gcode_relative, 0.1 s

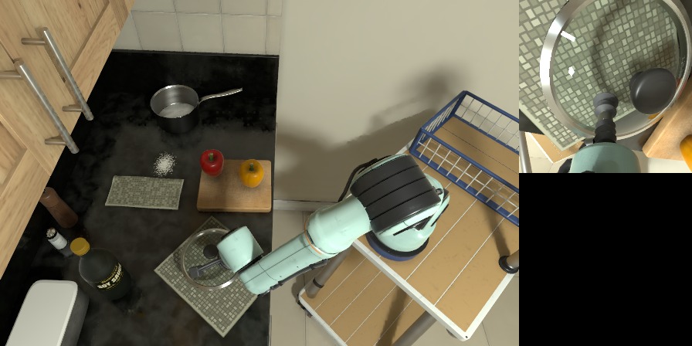R 694 -313 92, 6 -33 -94, -1 -94 33, 0. Camera 871 20 1010, -40 -43 -81, -74 67 1

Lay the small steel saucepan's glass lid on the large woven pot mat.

G91 G1 X1.4 Y2.9 Z-13.5
